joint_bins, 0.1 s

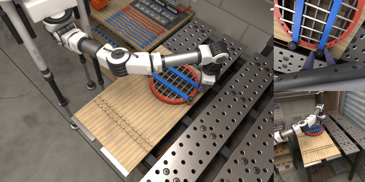R joints -8 99 -87 51 -85 99 -164, 798 372 64, 0 0 -100, -69 72 0, 33. Torso joints 640. Base. Camera 1029 -176 859, -41 32 -85, 60 80 1

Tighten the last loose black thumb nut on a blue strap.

128 128 128 128 128 128 128 76 128 128 128 128
